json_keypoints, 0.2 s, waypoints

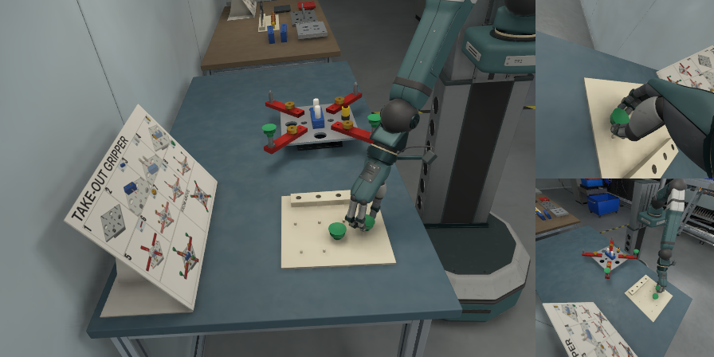R 542 -449 35, 0 0 -100, 71 -70 0, 28, tips 15 25 124, 23 68 126, 6 68 125. Base. Camera 1185 -547 642, -79 -14 -59, -9 99 -11
{"arm": {"points": [541.7, -448.8, 155.2, 524.7, -432.0, 35.1, 559.0, -465.6, 35.2], "thumb": [15.2, 25.3, 124.2], "index": [23.3, 68.4, 125.6], "middle": [6.2, 68.1, 124.9]}, "base": [0.0, 0.0, 0.000]}

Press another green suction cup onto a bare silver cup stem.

{"arm": {"points": [540.9, -449.2, 164.5, 529.6, -438.2, 44.5, 552.3, -460.4, 44.6], "thumb": [16.2, 38.8, 121.2], "index": [22.9, 61.2, 123.9], "middle": [6.2, 61.3, 122.9]}}
